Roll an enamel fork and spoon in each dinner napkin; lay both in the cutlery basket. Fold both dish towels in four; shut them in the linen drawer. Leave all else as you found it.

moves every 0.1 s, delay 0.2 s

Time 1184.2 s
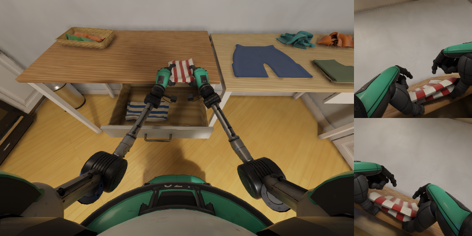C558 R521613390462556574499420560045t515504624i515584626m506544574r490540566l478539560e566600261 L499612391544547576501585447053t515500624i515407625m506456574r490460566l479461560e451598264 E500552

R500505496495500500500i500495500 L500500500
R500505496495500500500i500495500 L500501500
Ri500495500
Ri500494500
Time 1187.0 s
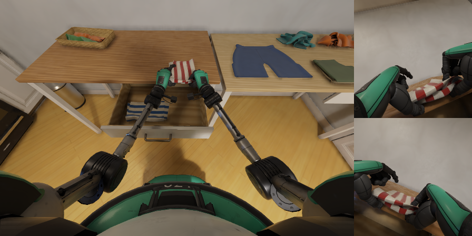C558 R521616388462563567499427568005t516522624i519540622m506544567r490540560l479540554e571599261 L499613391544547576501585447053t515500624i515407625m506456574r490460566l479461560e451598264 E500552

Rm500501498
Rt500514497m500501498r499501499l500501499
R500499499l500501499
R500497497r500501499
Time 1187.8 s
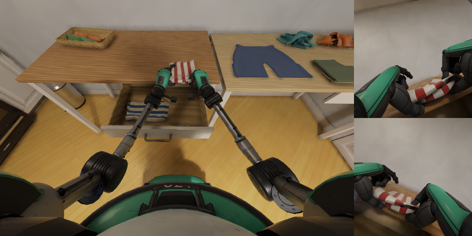C558 R521615386462564567499427569003t516525624i518541622m506545563r490543556l478542551e572599260 L499613391544547576501585447053t515500624i515407625m506456574r490460566l479461560e451598264 E500552

R500494495
hold
hold
hold
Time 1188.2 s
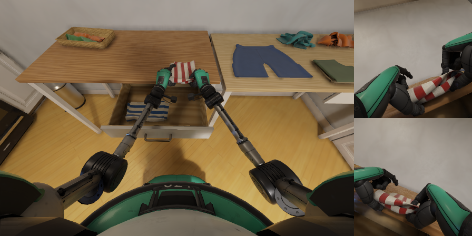C558 R521613384462564567499427569003t515525624i518541622m506545563r490543556l478542551e574600259 L499613391544547576501585447053t515500624i515407625m506456574r490460566l479461560e451598264 E500552

hold
R500495500501500500500 L500500495499500500500
R500491500502500500500 L501500491498500500500
R500489500503500500500 L500500490498500500500
R500490501503500500500 L500499491498500500500
R500490501503500500500 L500499493498500500500
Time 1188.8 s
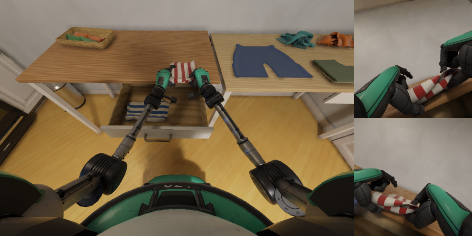C558 R521611384462563568499426568003t515525624i518541622m506545563r490543556l478542551e574600259 L499613389544548576501584446053t515500624i515407625m506456574r490460566l479461560e451599262 E500552

R501489501503500500500 L500499494497500500500
R500489501504500500500 L499499495497500500500
R500490501504500500500 L500498495498500500500
R499494500 L500498497
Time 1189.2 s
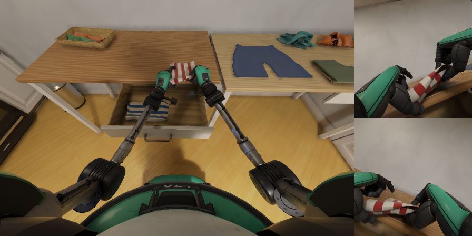C558 R521607385462560570499424564003t515525624i518541622m506545563r490543556l478542551e574600258 L499613386544551574501582443053t515500624i515407625m506456574r490460566l479461560e449601259 E500552

hold
hold
hold
hold
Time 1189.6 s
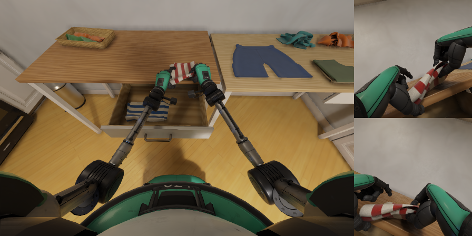C558 R521604385462557572499421562003t515525624i518541622m506545563r490543556l478542551e573600258 L499612385544552573501581441053t515500624i515407625m506456574r490460566l479461560e448601258 E500552

L500500500
L502502502503500500500
L503503505505500500500
L503503506504500500500
L501500507502500500500
L501499507501500500500
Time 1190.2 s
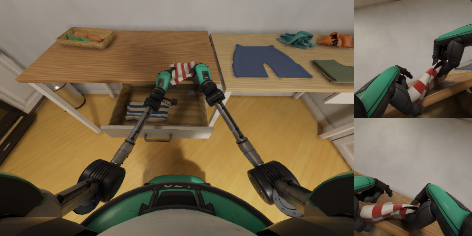C558 R521604385462557572499421562003t515525624i518541622m506545563r490543556l478542551e573600258 L499613386544550575501583444053t515500624i515407625m506456574r490460566l479461560e450601259 E500552

L501499507501500500500
L501499507501500500500
L500499507
L500496504
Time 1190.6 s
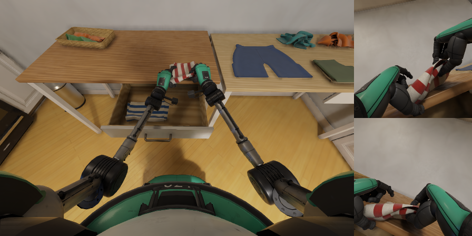C558 R521604385462557572499421562003t515525624i518541622m506545563r490543556l478542551e573600258 L500613389544548576501584446053t515500624i515407625m506456574r490460566l479461560e452599262 E500552

L500494501
L500492499499500500500
L500493498
L500495499
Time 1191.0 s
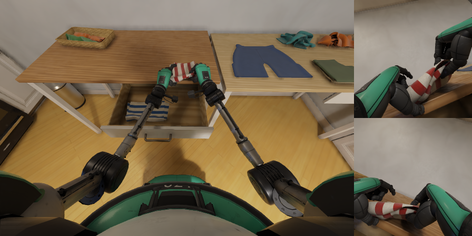C558 R521604385462557572499421562003t515525624i518541622m506545563r490543556l478542551e573600258 L500612391544547576501585447053t515500624i515407625m506456574r490460566l479461560e452598263 E500552

hold
hold
hold
Lt500496500i500504500
